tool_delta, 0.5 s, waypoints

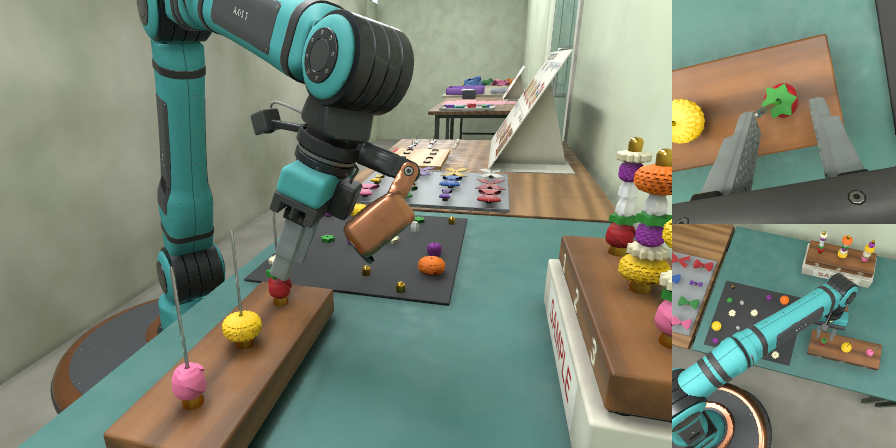R -60 208 493, -36 93 11, 30 0 95, 38. Camera 301, -1 32 95, 100 4 0

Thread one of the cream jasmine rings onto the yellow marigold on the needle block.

R511597513500500501503
